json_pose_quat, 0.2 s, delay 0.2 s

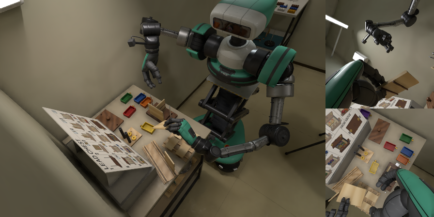R 478 -167 1120, 24 71 -66, 15 -70 -70, 46, tips 15 16 124, 24 77 125, 6 77 125, -10 40 66, -22 39 60. L 564 -30 999, 35 -88 -30, 32 42 -85, 2, tips 15 -37 124, 24 -53 125, 6 -55 125, -10 -43 56, -22 -42 51. Base. Camera 862 297 1672, -41 -48 -78, -67 74 -9
{"right": {"position": [0.478, -0.167, 1.120], "rotation": [0.386, -0.911, -0.021, -0.141], "gripper": 0.046, "thumb": [0.015, 0.016, 0.124], "index": [0.024, 0.077, 0.125], "middle": [0.006, 0.077, 0.125], "ring": [-0.010, 0.040, 0.066], "little": [-0.022, 0.039, 0.060]}, "left": {"position": [0.564, -0.030, 0.999], "rotation": [0.244, 0.037, 0.807, -0.536], "gripper": 0.002, "thumb": [0.015, -0.037, 0.124], "index": [0.024, -0.053, 0.125], "middle": [0.006, -0.055, 0.125], "ring": [-0.010, -0.043, 0.056], "little": [-0.022, -0.042, 0.051]}, "base": [0.000, 0.000, 0.000]}

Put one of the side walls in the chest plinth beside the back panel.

{"right": {"position": [0.482, -0.146, 1.097], "rotation": [0.419, -0.892, 0.076, -0.152], "index": [0.024, 0.077, 0.126], "little": [-0.021, 0.039, 0.059]}, "left": {"position": [0.564, -0.022, 0.996], "rotation": [0.203, -0.074, 0.785, -0.580], "gripper": 0.000, "thumb": [0.016, -0.046, 0.121], "index": [0.022, -0.048, 0.123], "middle": [0.006, -0.051, 0.124], "ring": [-0.011, -0.043, 0.056], "little": [-0.021, -0.042, 0.051]}}
